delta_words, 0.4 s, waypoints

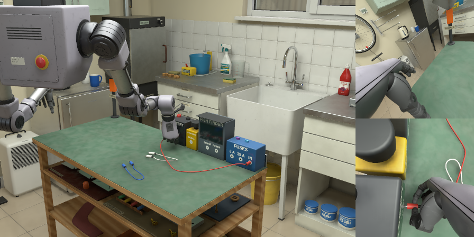R -28 707 1787, -8 74 67, 24 67 -70, 0, tips 14 34 108, 22 54 110, 5 45 63, -12 43 56, -28 40 51. L -648 553 1836, 15 99 8, 34 2 -94, 96, tips 15 12 123, 26 -105 124, 5 -106 125, -16 -106 122, -40 -102 103. Base. Camera 741, 0 32 95, 100 0 0

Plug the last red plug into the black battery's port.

R right 2 down 1 away 2 tipnear 1 tipleft 1 close 1t503508496i499492495m500500500r500499501l500499500 L right 0 B500500500
